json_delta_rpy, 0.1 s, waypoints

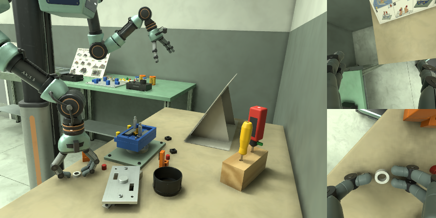R 123 -400 0, 0 0 -100, 93 35 0, 30, tips 0 -24 129, 12 23 130, -12 23 130. L 462 259 340, 47 0 -88, -62 -71 -33, 126, tips 0 75 145, 12 -74 147, -12 -74 147. Base. Camera 298 -1071 418, 12 95 -28, 99 -12 5

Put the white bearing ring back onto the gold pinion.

{"right": {"position": {"x": 0.2, "y": -1.8, "z": -0.7}, "thumb": {"thumb_x": 0.0, "thumb_y": 0.1, "thumb_z": 0.0}, "index": {"index_x": 0.0, "index_y": 0.1, "index_z": -0.1}, "middle": {"middle_x": 0.0, "middle_y": 0.2, "middle_z": 0.1}}, "left": {"position": {"x": -0.5, "y": -0.1, "z": 0.2}}, "base": {"forward": 0.0, "left": 0.1, "turn_left": 0.0}}
